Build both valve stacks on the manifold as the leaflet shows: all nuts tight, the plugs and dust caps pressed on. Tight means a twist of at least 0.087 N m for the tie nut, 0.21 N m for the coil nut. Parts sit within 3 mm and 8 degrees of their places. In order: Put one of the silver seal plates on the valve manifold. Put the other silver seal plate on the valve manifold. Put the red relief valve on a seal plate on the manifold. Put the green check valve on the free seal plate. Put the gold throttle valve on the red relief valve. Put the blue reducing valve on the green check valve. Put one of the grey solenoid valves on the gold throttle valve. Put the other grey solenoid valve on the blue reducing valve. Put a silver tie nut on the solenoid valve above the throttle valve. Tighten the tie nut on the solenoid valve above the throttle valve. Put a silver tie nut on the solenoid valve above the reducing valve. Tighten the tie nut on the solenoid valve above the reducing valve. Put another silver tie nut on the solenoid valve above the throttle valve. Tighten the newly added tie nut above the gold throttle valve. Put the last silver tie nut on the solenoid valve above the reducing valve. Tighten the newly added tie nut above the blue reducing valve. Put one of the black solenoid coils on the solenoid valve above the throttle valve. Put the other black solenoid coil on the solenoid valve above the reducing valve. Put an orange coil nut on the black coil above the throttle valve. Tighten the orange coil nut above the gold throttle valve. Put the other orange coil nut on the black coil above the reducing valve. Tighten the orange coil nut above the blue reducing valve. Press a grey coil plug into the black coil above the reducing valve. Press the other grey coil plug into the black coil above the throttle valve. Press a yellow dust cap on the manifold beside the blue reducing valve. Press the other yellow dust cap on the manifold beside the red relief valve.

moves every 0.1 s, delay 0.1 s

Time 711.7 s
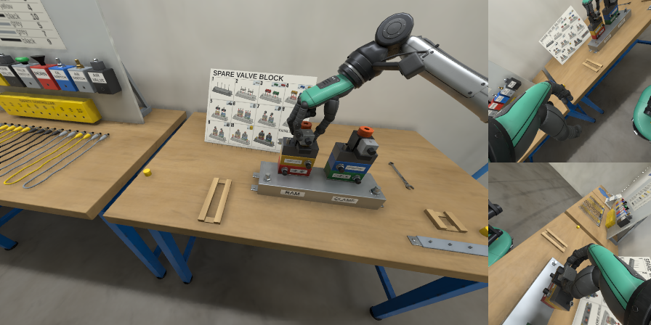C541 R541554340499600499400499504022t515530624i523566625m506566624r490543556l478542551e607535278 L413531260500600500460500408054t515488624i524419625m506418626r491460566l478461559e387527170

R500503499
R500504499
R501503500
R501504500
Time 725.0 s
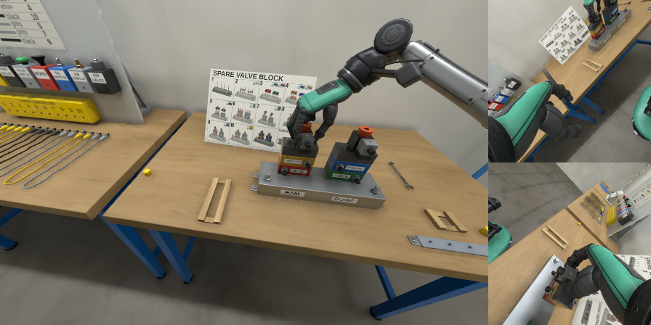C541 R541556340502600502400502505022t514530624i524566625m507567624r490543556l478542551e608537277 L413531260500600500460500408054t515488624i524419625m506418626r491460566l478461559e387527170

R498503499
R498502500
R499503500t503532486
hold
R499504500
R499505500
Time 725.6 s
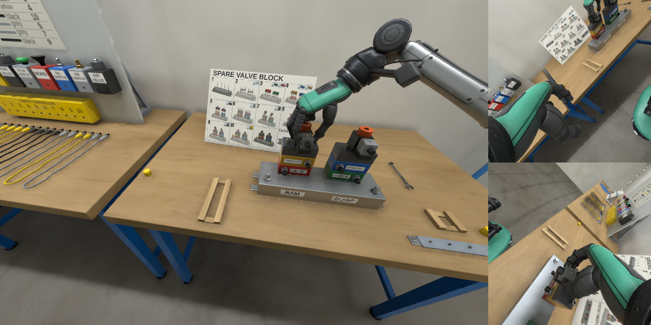C541 R541556340502600502400502505022t515530624i524566625m507567624r490543556l478542551e608537278 L413531260500600500460500408054t515488624i524419625m506418626r491460566l478461559e387527170

hold
R498503500t503533485
R497503501
hold
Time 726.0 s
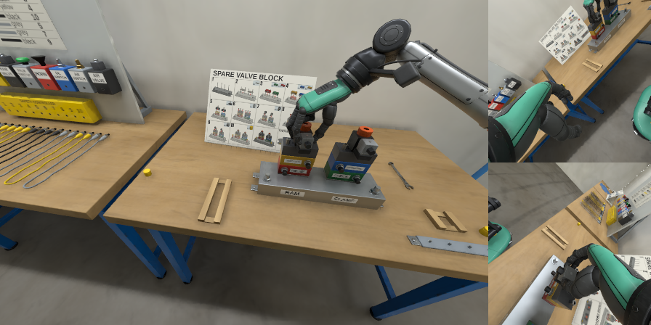C541 R541556340502600502400502505022t515529624i524566625m507566624r490543556l478542551e608537278 L413531260500600500460500408054t515488624i524419625m506418626r491460566l478461559e387527170

R498501501
R499502500t503535484i498485495m498484493
R500503500
hold
R500504501
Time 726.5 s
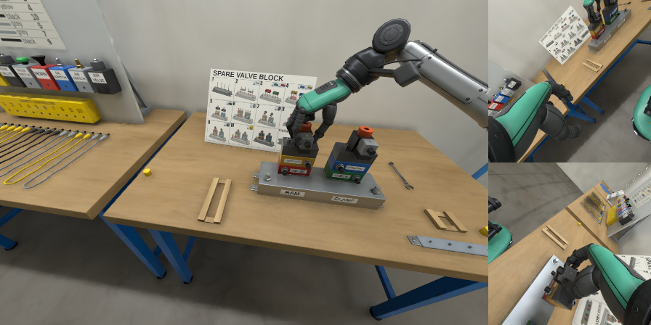C541 R541556340502600502400502505022t515530624i524566625m505566624r490543556l478542551e608537278 L413531260500600500460500408054t515488624i524419625m506418626r491460566l478461559e387527170

hold
hold
R500502503
hold
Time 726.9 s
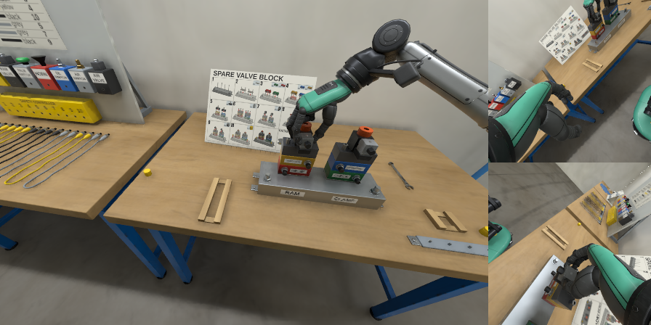C541 R541556340502600502400502505022t515530623i524566625m505566624r490543556l478542551e608537278 L413531260500600500460500408054t515488624i524419625m506418626r491460566l478461559e387527170

R501502502
R501501501
R501502501
R501503501t501534485
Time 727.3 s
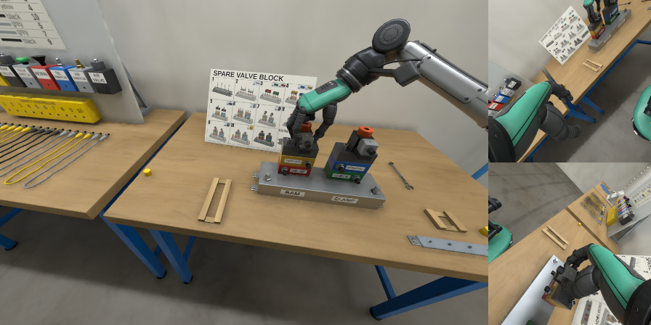C541 R541556340502600502400502504022t515530623i524567625m505566624r490543556l478542551e608537278 L413531260500600500460500408054t515488624i524419625m506418626r491460566l478461559e387527170

R501504501
hold
R501504501
R503503501
hold
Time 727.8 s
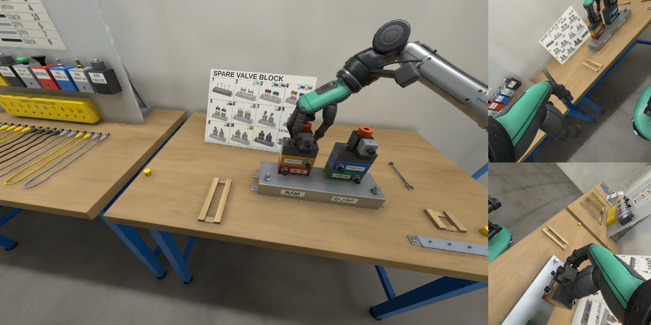C541 R541556340502600502400502504022t515530623i524567625m505567624r490543556l478542551e608537278 L413532260500600500460500408054t515488624i524419625m506418626r491460566l478461559e388527170

R503502502
R504501501
R503501500
R503501499
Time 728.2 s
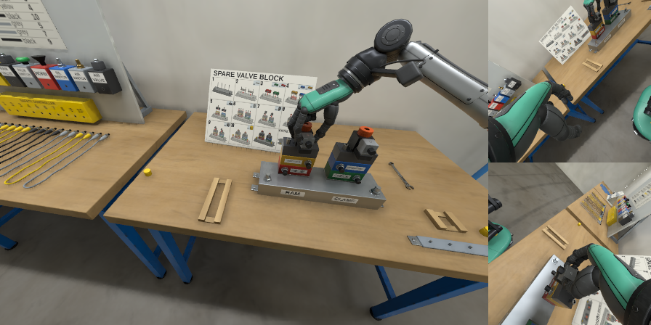C541 R542556340502600502400502504022t514531623i524567625m505567625r490543556l478542551e608537277 L413532260500600500460500408054t515488624i524419625m506418626r491460566l478461559e388527170

R503500499
R502501500
R502503501
R501503501
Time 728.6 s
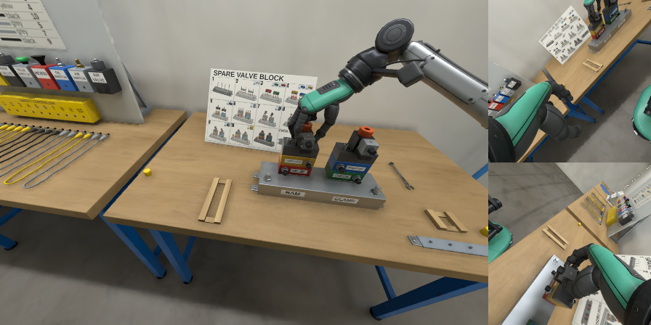C541 R542556340502600502400502504022t514531623i524567625m505568625r490543556l478542551e609537277 L413531260500600500460500408054t515488624i524419625m506418626r491460566l478461559e388527170

R501504500
hold
R503503500
R502502498
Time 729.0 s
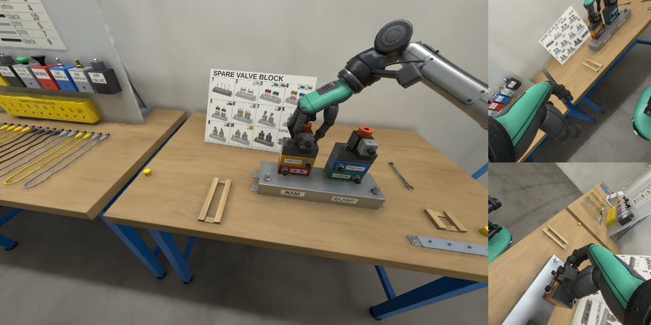C541 R542556340502600502400502505022t514531623i524567625m505568625r490543556l478542551e609537277 L413532260500600500460500408054t515488624i524419625m506418626r491460566l478461559e388527170

R502503497
R501502497
R501501498
R501502500
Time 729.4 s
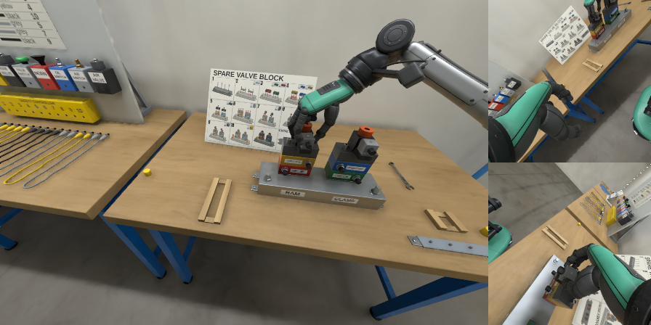C541 R542556339502600502400502505022t513531623i524567625m505568625r490543556l478542551e609537277 L413532260500600500460500408054t515488624i524419625m506418626r491460566l478461559e388527170

hold
R501503499
R501504499
hold
R501503498
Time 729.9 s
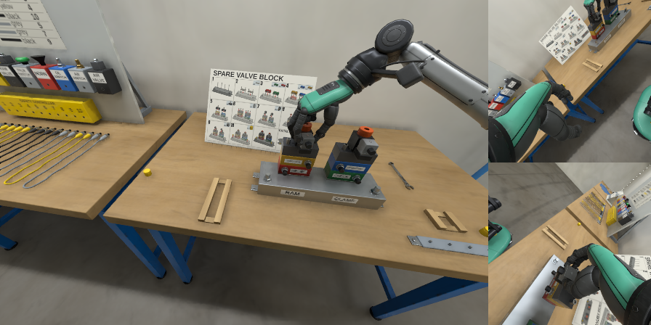C541 R542556340502600502400502505022t513531623i524567625m505568625r490543556l478542551e609537277 L413532260500600500460500408054t515488624i524419625m506418626r491460566l478461559e388527170

R499502497
R500503497
R501503499
R501504500
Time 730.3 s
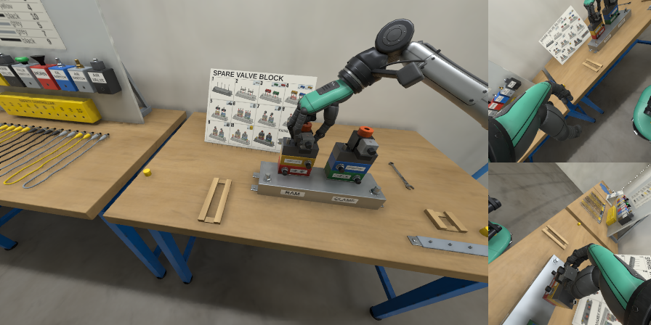C541 R541556339502600502400502505022t513531623i524567625m505568625r490543556l478542551e609537277 L413531260500600500460500408054t515488624i524419625m506418626r491460566l478461559e387527170

hold
hold
hold
R500503499i498483494m501482492
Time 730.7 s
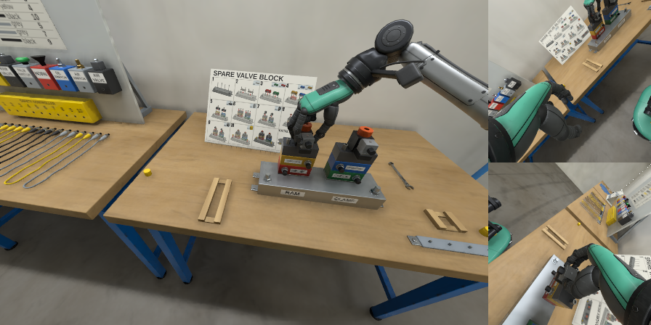C541 R542556340502600502400502505022t513531623i524567625m505568625r490543556l478542551e609537277 L413532260500600500460500408054t515488624i524419625m506418626r491460566l478461559e387527170

hold
hold
R500500499
hold
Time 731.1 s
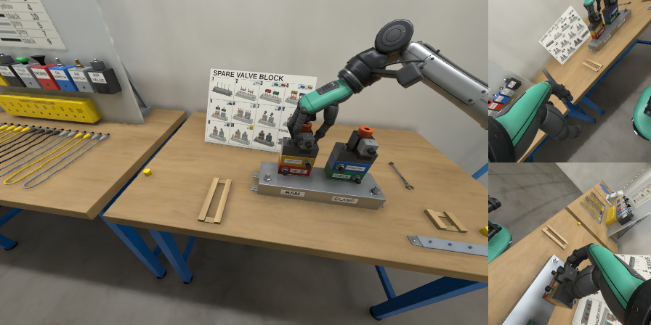C541 R541556340502600502400502505022t514530623i524567625m507567624r490543556l478542551e608537277 L413532260500600500460500408054t515488624i524419625m506418626r491460566l478461559e387527170

R500500498
R500499498
hold
hold
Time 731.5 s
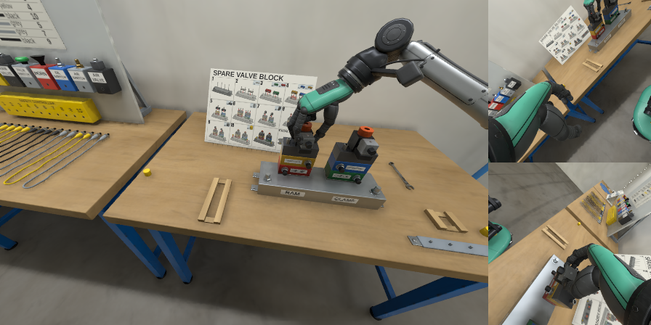C541 R541555340502600502400502505022t514530623i524567625m507567624r490543556l478542551e608537277 L413531260500600500460500408054t515488624i524419625m506418626r491460566l478461559e387527170

R500493498
R500488498
R500483498
R501485499
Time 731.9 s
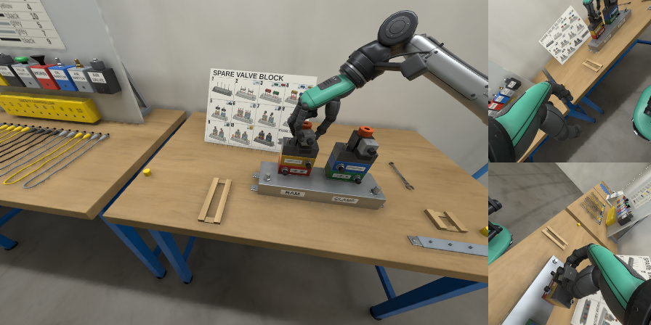C541 R541552339502600502400502505022t513530623i524566625m507568624r490543556l478542551e608536278 L413531260500600500460500408054t515488624i524419625m506418626r491460566l478461559e387527170

R500486500t505534485i497484496
R500488501
hold
R500497500
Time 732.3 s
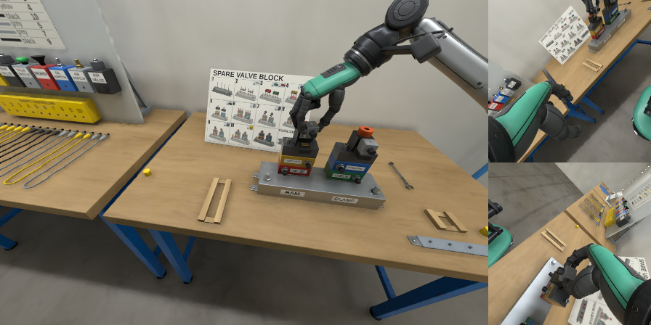C541 R542547339502600502400502505022t513530623i524566626m507568624r490543556l478542551e606535279 L413531260500600500460500408054t515488624i524419625m506418626r491460566l478461559e387527170

hold
Rt506533486
hold
R500502500500501500500
R500503500499503501500t505532486i498485495m498483493
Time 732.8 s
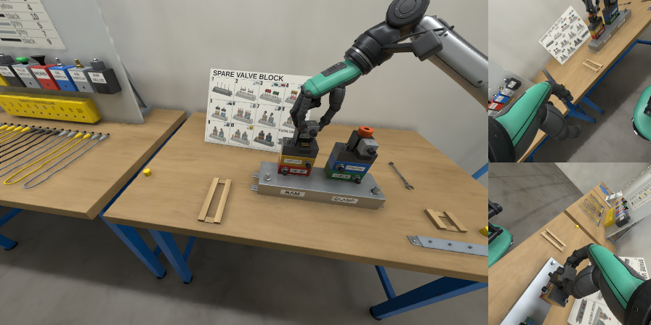C541 R542547339502600502400502505022t514530623i524566626m507568624r490543556l478542551e607535279 L413531260500600500460500408054t515488624i524419625m506418626r491460566l478461559e387527170

R500504500498504501500
R499504501498504501500
R499504501499504501500
R500504500499504501500
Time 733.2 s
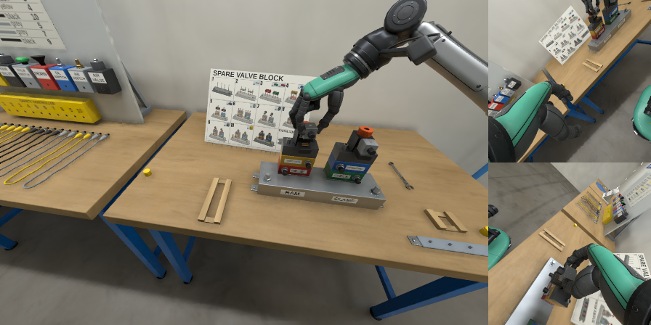C541 R541549340501600499401501511022t514530623i524567626m505568624r490543556l478542551e607536278 L413531260500600500460500408054t515488624i524419625m506418626r491460566l478461559e387527170

R500503500498504501500
R500504500498504501500
R499504501499504501500t505533485i498484495m500482493
R500504501499503501500
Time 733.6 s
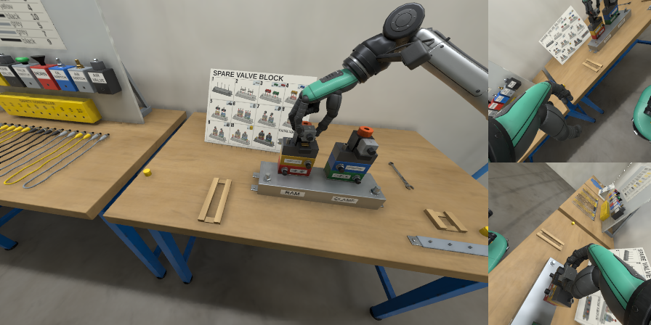C541 R541551340500600497401500516022t514530623i524567626m506567624r490543556l478542551e608536277 L413531260500600500460500408054t515488624i524419625m506418626r491460566l478461559e387527170

R500503500498503502500
R500504500498504502500
R499504500499504501500
R499504500499503501500t505532486i498485495m499483493
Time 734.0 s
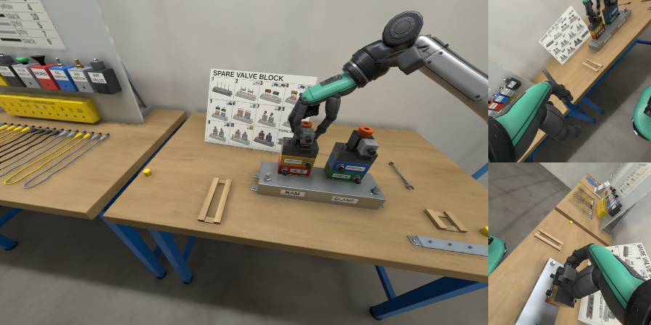C541 R541552340497600495402498521022t514530623i524566626m506567625r490543556l478542551e609537277 L413531260500600500460500408054t515488624i524419625m506418626r491460566l478461559e387527170

R500504500499502500500
R500505500
R501504500
R501504500
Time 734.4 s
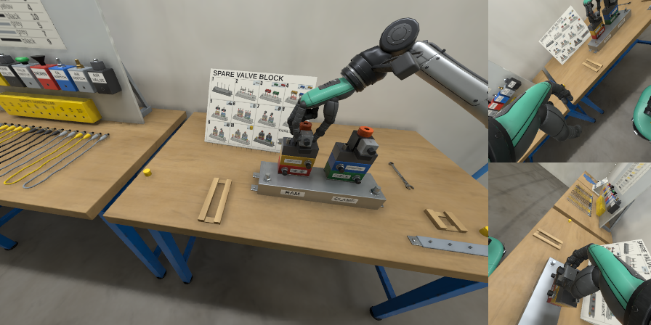C541 R541554340497600494403499523022t514530623i524567625m506567625r490543556l478542551e609538276 L413531260500600500460500408054t515488624i524419625m506418626r491460566l478461559e387527170

R501503499
R500504499
R500505500
R500506500
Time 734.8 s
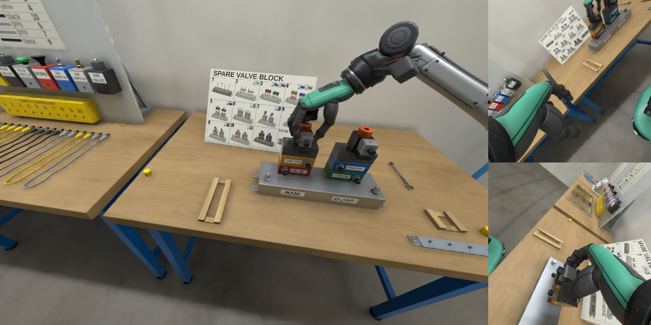C541 R541555340497600494403498523022t514530623i524567626m506568625r490543556l478542551e610538276 L413532260500600500460500408054t515488624i524419625m506418626r491460566l478461559e387527170

R500507500
R501509500t506533485i498483494m500482492
R501510500
R501511501
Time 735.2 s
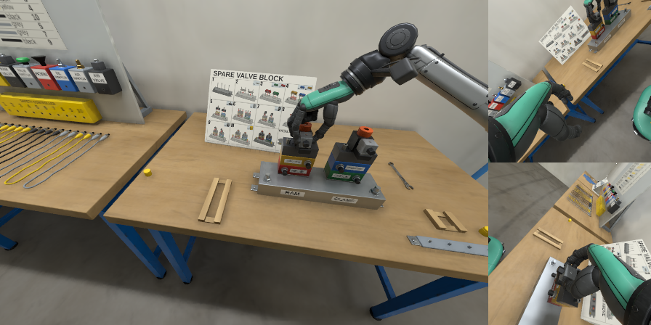C541 R541555340497600495403498523021t514531623i524568626m506568625r490543556l478542551e610538276 L413532260500600500460500408054t515488624i524419625m506418626r491460566l478461559e388527170

R500512500499500500500
R500513500t505532486i497481494m499481493
R500514500
R500501501500500500500
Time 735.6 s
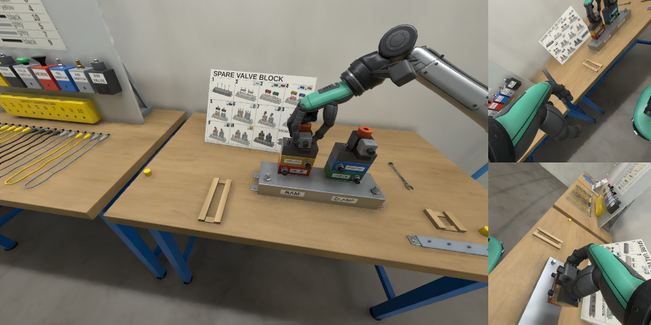C541 R541556340497600495403498523021t514532623i524568626m506569625r490543556l478542551e610539276 L413532260500600500460500408054t515488624i524419625m506418626r491460566l478461559e388528170

R501500501499500500500
R500502501
hold
hold
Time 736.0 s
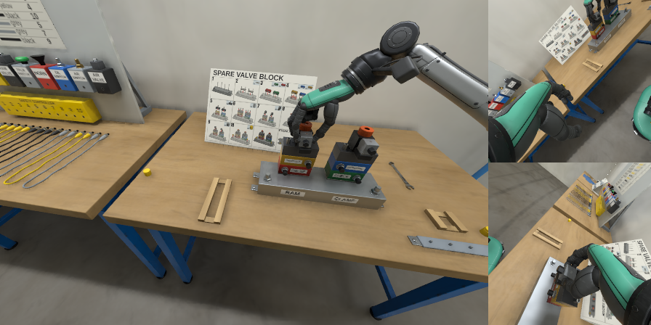C541 R541555340497600495403498523022t515531623i523568626m506568625r490543556l478542551e610538276 L413531260500600500460500408054t515488624i524419625m506418626r491460566l478461559e387527170

hold
R500502500499500500500
R500501500
hold
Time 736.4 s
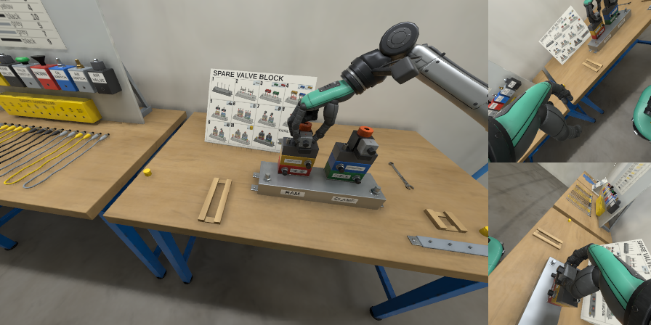C541 R541555340497600494403498523022t515531623i523568626m506568625r490543556l478542551e610538276 L413531260500600500460500408054t515488624i524419625m506418626r491460566l478461559e387527170

Rt503533486m499482493
L500500500
hold
hold
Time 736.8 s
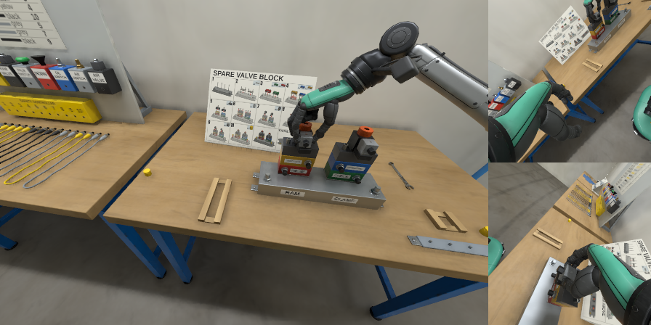C541 R541555340497600494403498523022t515531623i523568626m506568625r490543556l478542551e610538276 L413532260500600500460500408054t515488624i524419625m506418626r491460566l478461559e387527170

R500502500
R500503500
hold
R500504500
R500503500
